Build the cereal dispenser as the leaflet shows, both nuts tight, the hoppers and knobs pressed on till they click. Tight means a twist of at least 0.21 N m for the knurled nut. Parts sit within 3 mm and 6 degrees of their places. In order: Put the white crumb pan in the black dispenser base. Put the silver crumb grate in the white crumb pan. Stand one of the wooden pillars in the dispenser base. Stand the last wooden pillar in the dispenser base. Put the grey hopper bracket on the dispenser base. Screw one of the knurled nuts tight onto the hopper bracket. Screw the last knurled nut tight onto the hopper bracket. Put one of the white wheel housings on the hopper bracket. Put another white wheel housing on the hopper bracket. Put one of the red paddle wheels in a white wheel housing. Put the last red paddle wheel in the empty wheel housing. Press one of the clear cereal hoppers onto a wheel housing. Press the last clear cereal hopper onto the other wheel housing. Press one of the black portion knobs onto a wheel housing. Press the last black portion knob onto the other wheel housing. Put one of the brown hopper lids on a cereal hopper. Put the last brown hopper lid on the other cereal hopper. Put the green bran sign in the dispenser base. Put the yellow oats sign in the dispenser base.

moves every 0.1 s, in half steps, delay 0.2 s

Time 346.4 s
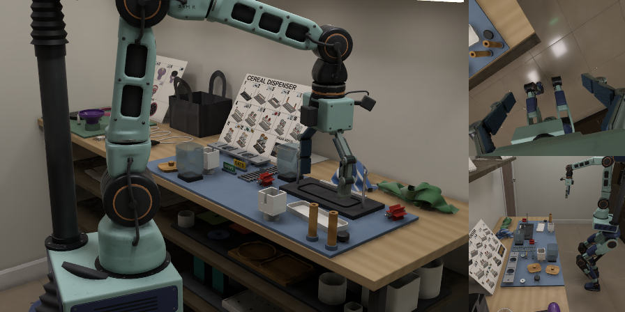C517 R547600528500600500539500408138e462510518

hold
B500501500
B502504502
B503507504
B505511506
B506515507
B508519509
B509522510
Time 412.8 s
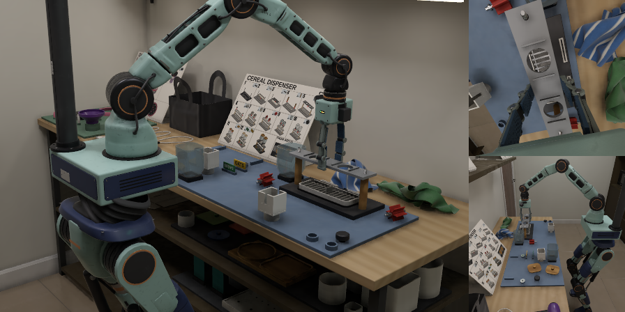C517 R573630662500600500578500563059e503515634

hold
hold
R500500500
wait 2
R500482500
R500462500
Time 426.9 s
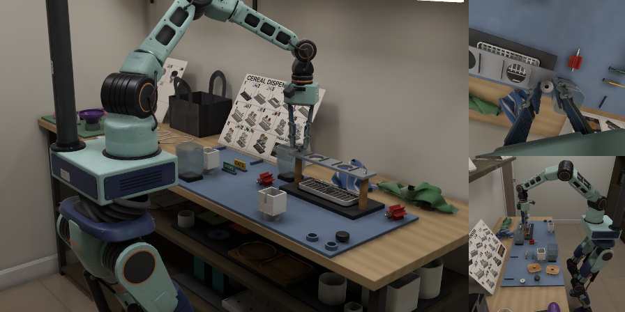C517 R553623687500600499406500535027e474517673

hold
R500502500
R500504500
hold
R499502498
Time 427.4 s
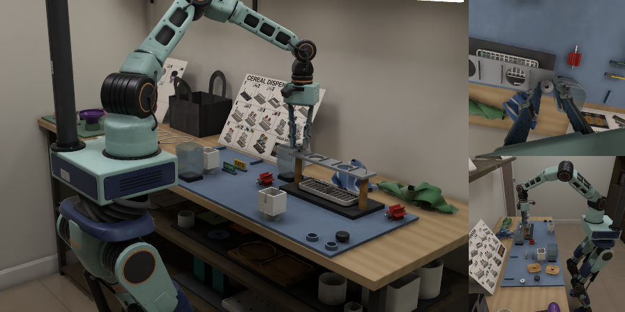C517 R553623687500600499409500541027e473517674

R499502498
hold
hold
hold
R500500500
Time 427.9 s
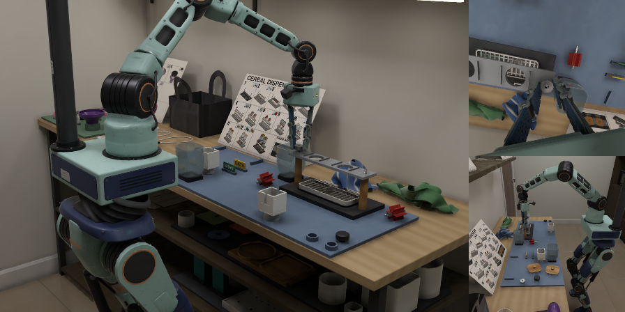C517 R553624686500600500409500541027e474518674

R500502500
R500506500
R500508500
hold
R500508500500502500500
hold
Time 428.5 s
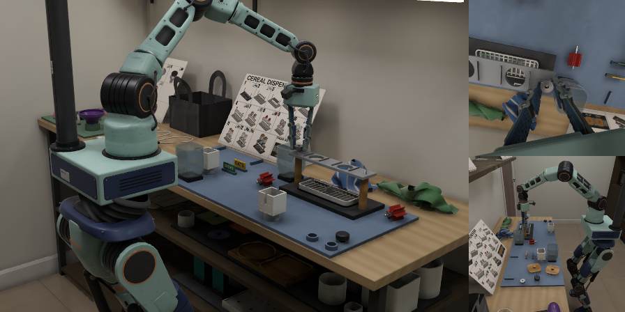C517 R553624686500600500409500541027e474518674

hold
R500506500500500500515
R500502500500500500511
hold
hold
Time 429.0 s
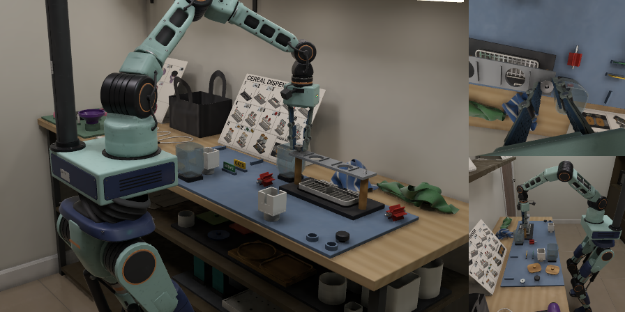C517 R553624686500600500409500542030e474518674

R500498500
hold
hold
R500498500500484500500
R500498500500468500500e500496496
R500500500500450500500
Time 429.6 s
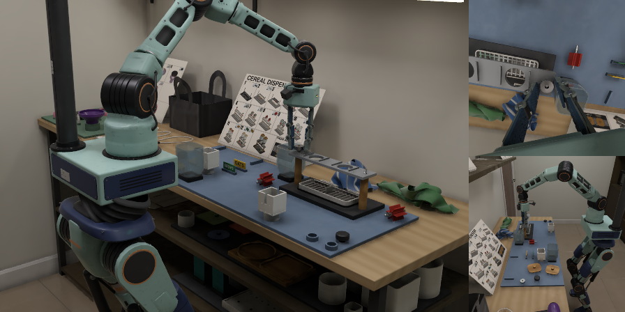C517 R553624686500600500409500541038e474518674

R500500500500434500500
R500500500500416500500
R500500500500402500500
R500500500500398500500
R500498500500396500500
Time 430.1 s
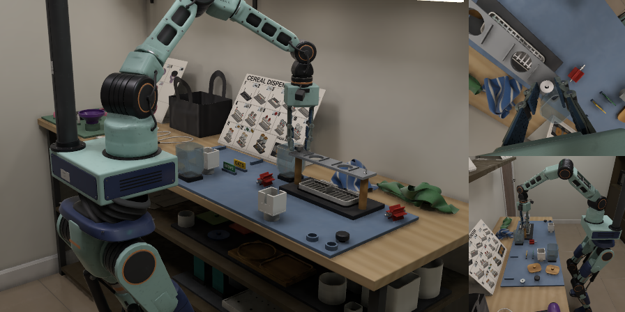C517 R553624686500600499402500481038e475515670

R500498500501398502500
R500500500501398502500e514490477
R502502499500396500500
R500500500500398500500
R500500500500398500500
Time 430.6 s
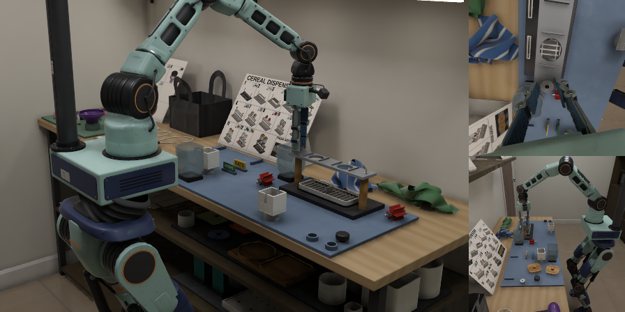C517 R553624686500600500460500408038e480511663

R500500500500396500500
R500500500500396500500
R500500500500398500500
R500500500501396502500
R501500502501398502500
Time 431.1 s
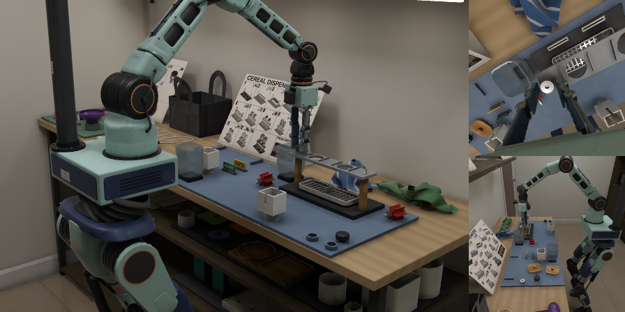C517 R553624687501600500553499415038e484509656

R500500500500396500500
R500500500500396500500
R500500500500396500500e511496480
R500500500500396500500
R498500501500396500500
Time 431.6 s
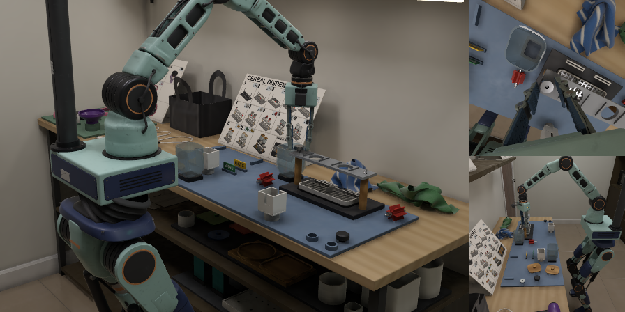C517 R553624687500600500600500495038e488508649

R500500500500398500500
R502500499500398500500
R500500500501398502500
R499500498501396502500
R499500498500398500500
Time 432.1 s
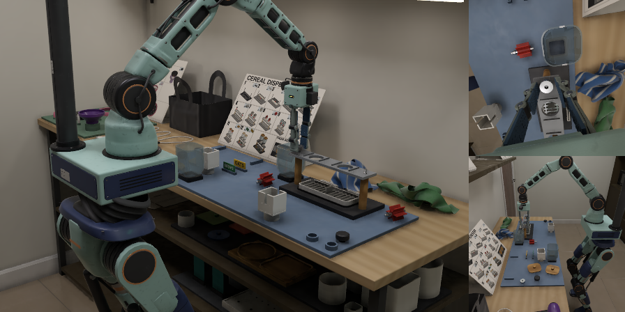C517 R553624687500600500560500580038e492507643

R500500500500396500500
R501500502500398500500
R500500500500412500500
R500500500500426500500
R500500500500444500500
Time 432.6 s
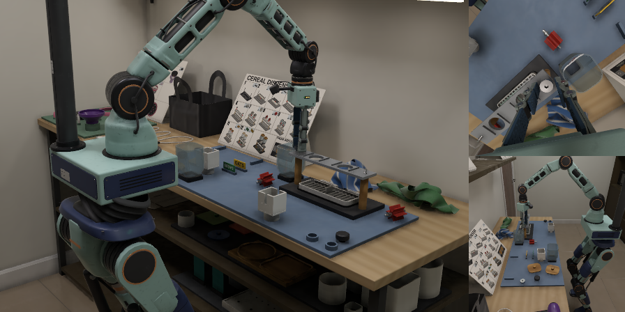C517 R553624687500600500470500595038e497509636

R500500500501460502500e513508479
R500500500503478501500
R502500499
R500500500500500500500
hold
